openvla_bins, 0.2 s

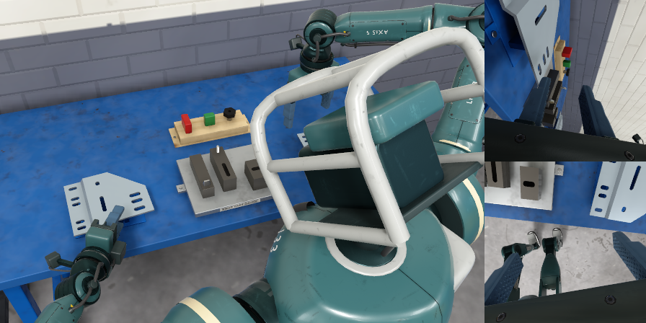R 150 -113 1059, -3 72 70, 78 -42 47, 110. L -270 125 1001, 11 -52 84, 18 -83 -54, 36. Base. Camera 920, 3 -72 -70

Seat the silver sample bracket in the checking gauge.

128 128 128 128 128 128 255 125 140 135 145 120 108 84 128 128 128
